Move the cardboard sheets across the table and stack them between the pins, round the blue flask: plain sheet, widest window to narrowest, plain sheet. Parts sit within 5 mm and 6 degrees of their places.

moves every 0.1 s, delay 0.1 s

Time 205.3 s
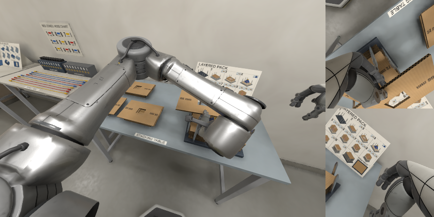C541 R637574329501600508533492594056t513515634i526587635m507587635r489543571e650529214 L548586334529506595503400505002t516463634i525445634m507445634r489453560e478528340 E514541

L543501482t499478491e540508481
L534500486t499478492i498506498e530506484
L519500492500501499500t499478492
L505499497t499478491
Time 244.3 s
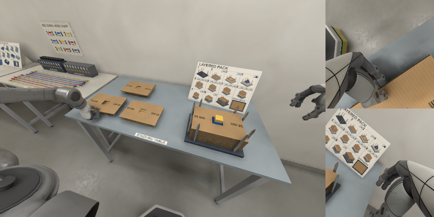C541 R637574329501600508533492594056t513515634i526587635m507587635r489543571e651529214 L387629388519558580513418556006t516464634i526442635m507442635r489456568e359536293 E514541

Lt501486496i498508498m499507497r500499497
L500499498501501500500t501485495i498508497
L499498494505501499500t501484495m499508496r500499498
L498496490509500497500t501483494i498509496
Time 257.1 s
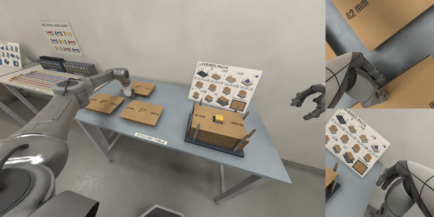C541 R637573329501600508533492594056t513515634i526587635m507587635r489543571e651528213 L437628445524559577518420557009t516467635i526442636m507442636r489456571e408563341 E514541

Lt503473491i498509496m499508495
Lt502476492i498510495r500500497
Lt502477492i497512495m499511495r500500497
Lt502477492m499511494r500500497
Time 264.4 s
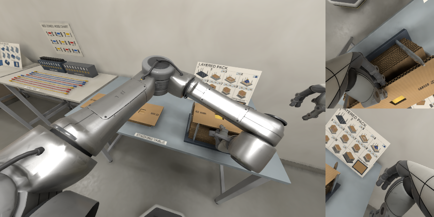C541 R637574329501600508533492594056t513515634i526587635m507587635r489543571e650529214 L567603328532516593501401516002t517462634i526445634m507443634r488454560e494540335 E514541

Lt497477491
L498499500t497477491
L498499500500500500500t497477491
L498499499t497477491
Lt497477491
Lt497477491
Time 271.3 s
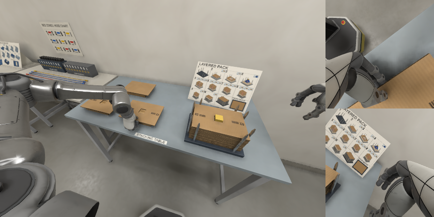C541 R637573329501600508533492594056t513515634i526587635m507587635r489543571e651529214 L457630367524563574520422560008t516464635i527441636m507440635r489456570e379548322 E514541

Lt501488497i498509497m499505498r500500497
Lt501487497
Lt501486496i497510496m500505497r500499498
Lt501485495i497511496m500506497r500499498
L500500499501500499500t502484495r500499498
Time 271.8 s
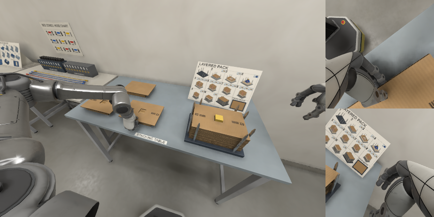C541 R637573329501600508533492594056t513515634i526587635m507587635r489543571e651529214 L457630367524563574520422559007t516464635i526441636m507440635r489456566e379548322 E514541

L499498495504500498500t502483495i497512496m500507497r500499498
L497497491508500497500t502482494i496513495
L496495491513500496500t502481493
L497493494516500495500t502479492r500500499
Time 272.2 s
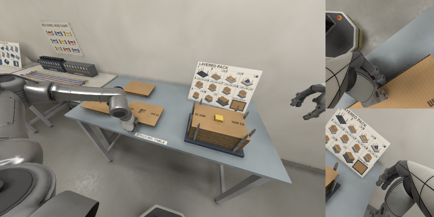C541 R637573329501600508533492594056t513515634i526587635m507587635r489543571e651529214 L457629365526555579517416552005t516464635i526443636m507442635r489455563e377547320 E514541

L499492496517500495500t502477492i497512495m499507497
L499491498517499495500t502478492i497513495r500499498
L500482500515500495500t502477492m499507497
L501471502513500496500t502477491i496513495e494489493
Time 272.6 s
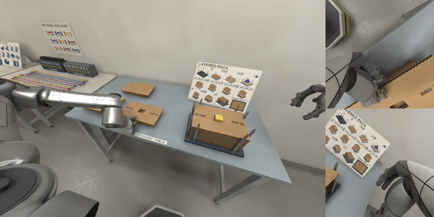C541 R637573329501600508533492594056t513515634i526587635m507587635r489543571e651529214 L456625365529532590509405530002t516462634i526445635m507443634r489454562e373548316 E514541

L501459504509500497500t502476491i496511495r500500499e496479493
L504452506506500498500t502476491
L515453501505500499500t502476491m500505498
L527460494504500499500t502476490
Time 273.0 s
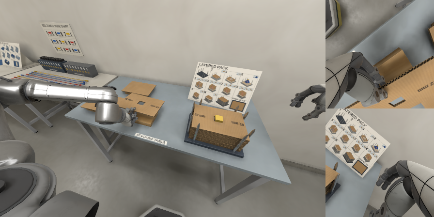C541 R637574329501600508533492594056t513515634i526587635m507587635r489543571e651529214 L458607367530520593506402519002t516463634i525445635m507444634r489454560e370542312 E514541

L538469489504500498500t502476490
L545475485505500498500t502476490e539505539
L548478482505500499500t502476491i498512495e549506544
L547479481505500499500t502476491e554505542
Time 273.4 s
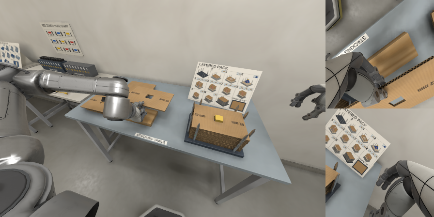C541 R637574329501600508533492594056t513515634i526587635m507587635r489543571e651529214 L475594362531514594504401513002t516462634i525445635m507444634r489454560e380541323 E514541

L547481481504500498500t501476491m499504498e559506539
L548484481504500498500t502476490e563506536
L549487481503500499500t502476491i496510496m499505498e571506531
L549491480503500500500t501476490e571506526
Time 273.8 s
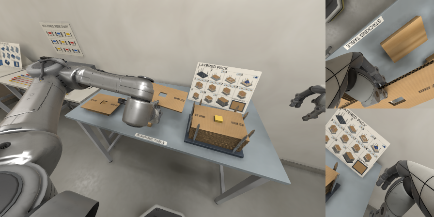C541 R637574329501600508533492594056t513515634i526587635m507587635r489543571e651529214 L495587355532508595502400508002t516462634i526446635m507443634r489454560e405543340 E514541

L550494480t501476490i497511495e573502519
L550498480501500499500t501476491i497512495e574489511
L550500480501500499500t501476491e572476504
L550500480t501476491e569472498
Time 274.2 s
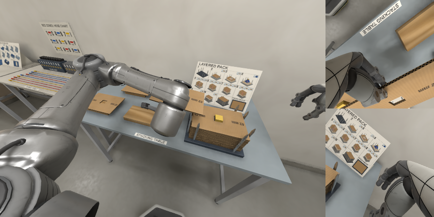C541 R637574329501600508533492594056t513515634i526587635m507587635r489543571e651529214 L517585346531506595502400506002t516462634i525445635m507443634r489454560e436542348 E514541

L549501480t501476491e566480492
L549500480t501476490m500505498e561482488
L549501480t501476490e558485484
L549501480500501499500t501476491e553493483
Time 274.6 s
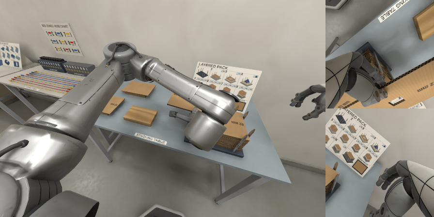C541 R637574329501600508533492594056t513515634i526587635m507587635r489543571e650529214 L538585338531505595502400505002t517462634i525445636m507443634r489454560e465532345 E514541

L549500480t500476491m499504499
L548500480t500476491e547499479
L542500483t500476490e541490477
L534500486501501500500t500477491m500505498
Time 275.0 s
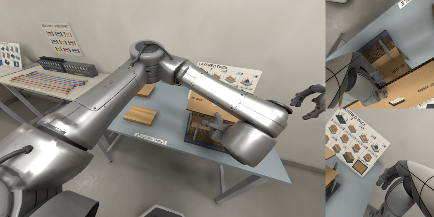C541 R637574329501600508533492594056t513515634i526587635m507587635r489543571e650529214 L559586330531505595501400505002t517462634i525445636m506442635r489454560e487530336 E514541

L518500492t500477491
L505500497t500477491
Lt500477491
Lt500477490
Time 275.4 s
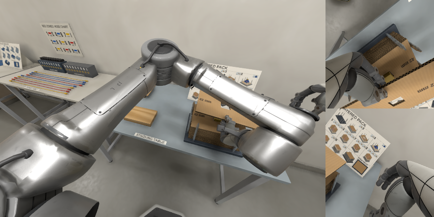C541 R636574329501600508533492594056t513515634i526587635m507587635r489543571e650529215 L567587328531504595502400504002t517462634i525445636m507442635r489454560e496528331 E514541

Lt499477490
Lt499477490
L499500499498499499500t499477490
L500504500493497497500t499477491m499504498
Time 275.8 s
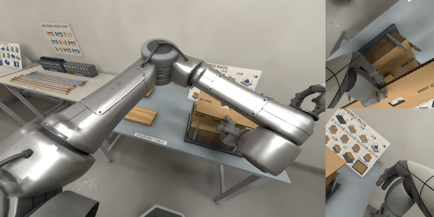C541 R637574329501600508533492594056t513515634i526587635m507587635r489543571e650529214 L567587328531505595501400504002t517461634i525445636m507442635r489454560e496528331 E514541

L500509501491497496500t499477491
L499513502493498497500t499477491
L499516500494499499500t499477491
L499517499496499500500t499477491
